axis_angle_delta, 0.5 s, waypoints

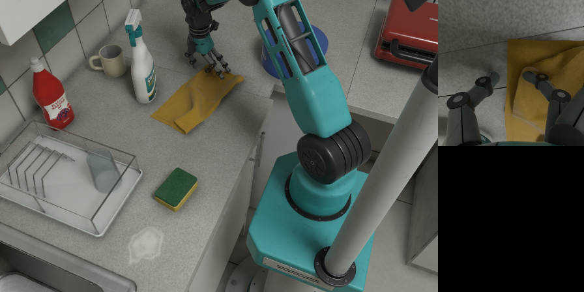R 467 -290 21, -1 1 -100, -99 12 1, 27, tips 0 -21 122, 19 86 108, 0 20 123, -19 86 108. Camera 47 579 833, 24 -58 -78, -92 -39 0

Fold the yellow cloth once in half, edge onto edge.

position: -0.1 -0.9 0.0; rotation: -0.02 -0.01 1.00 2.8; gripper: 2.7; thumb: 0.0 -0.1 0.0; index: 0.0 0.0 0.0; middle: 0.0 0.1 0.0; ring: 0.0 0.0 0.0
